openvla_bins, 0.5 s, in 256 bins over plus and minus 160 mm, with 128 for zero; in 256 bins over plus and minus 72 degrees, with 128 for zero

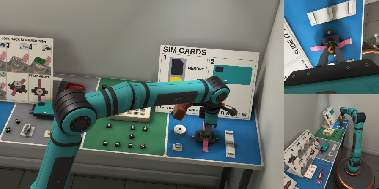R 271 144 1678, -2 72 69, -10 69 -72, 23. Camera 1312, 2 -72 -69

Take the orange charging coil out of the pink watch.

165 124 136 128 128 128 46
